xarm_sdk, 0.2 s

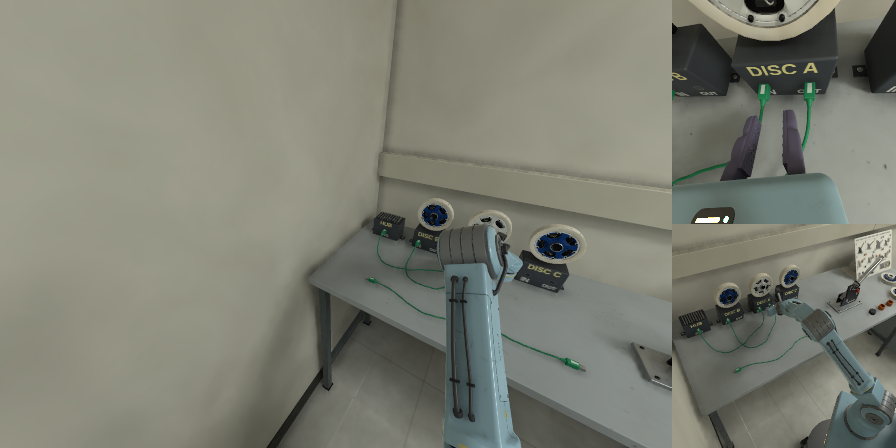R 705 -350 87, 78 -32 -54, -38 -93 0, 27. Base. Camera 30 186 624, 87 1 -50, 1 -100 0
arm.set_servo_cartesian([704.7, -350.0, 87.2, 180.0, -57.2, -22.2])
arm.set_gripper_position(317)
base.move(0.0, 0.0, 0.0)

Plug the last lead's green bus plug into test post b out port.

arm.set_servo_cartesian([696.5, -296.2, 88.2, 180.0, -57.2, -9.7])
base.move(0.1, -0.1, 0.0)
